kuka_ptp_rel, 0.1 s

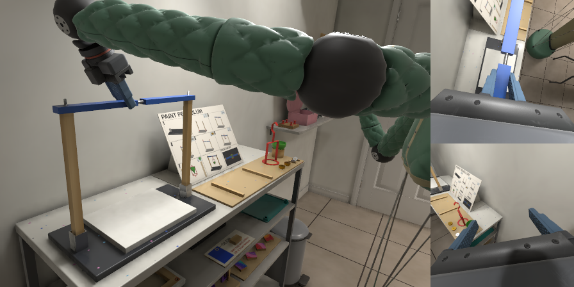R joints 9 41 41 133 -100 85 -30, 573 -516 408, 84 43 -34, 54 -76 36, 110. L joints 96 57 -85 60 -62 103 -93, 874 596 358, -9 -49 -87, -98 19 0, 25. Torso joints 735. Base. Camera 379 1115 465, 41 -87 -28, -90 -44 6

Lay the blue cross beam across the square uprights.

L: PTP_REL {A1 -0.06, A2 -0.03, A3 -0.02, A4 -0.01, A5 -0.02, A6 -0.01, A7 0.02}
L: GRIP(50.1)
